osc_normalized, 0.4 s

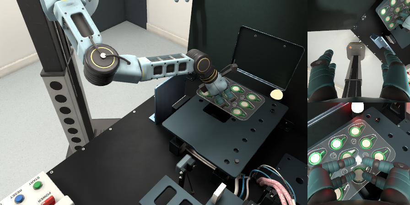R 620 -343 157, 61 6 -79, 9 -100 0, 11, tips 19 -14 109, 19 14 109, -19 15 109, -19 -15 110. L 453 -64 443, 0 0 -100, 0 -100 0, 112, tips 19 66 131, 19 -66 131, -19 -66 131, -19 66 131. Camera 329 -1003 786, 2 72 -70, 100 -3 -1

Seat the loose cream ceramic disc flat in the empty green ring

[0.012, -0.002, -0.028, 0.000, 0.000, 0.000, 0.80, 0.000, 0.000, 0.000, 0.000, 0.000, 0.000, 0.000, -0.006, -0.001, 0.000, 0.006, -0.006, 0.000, 0.000, 0.000, 0.000, 0.000, 0.000, -1.00, 0.000, 0.000, 0.000, 0.000, 0.000, 0.000, 0.000, 0.000, 0.000, 0.000, 0.000, 0.000]
